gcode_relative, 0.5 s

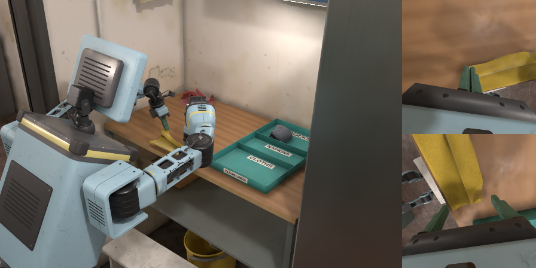R 620 -49 42, -4 0 -100, 99 -9 -4, 98. L 653 166 64, 24 -15 -96, -41 -91 4, 2. Base. Camera -555 -1113 969, 66 58 -47, 66 -75 0

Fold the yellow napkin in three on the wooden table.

T1 G91 G1 X6.7 Y6.3 Z4.2 A0.1 B-1.2 C-17.6 S78.0
T2 G91 G1 X0.0 Y0.0 Z0.0 A0.0 B0.0 C0.0 S1.4
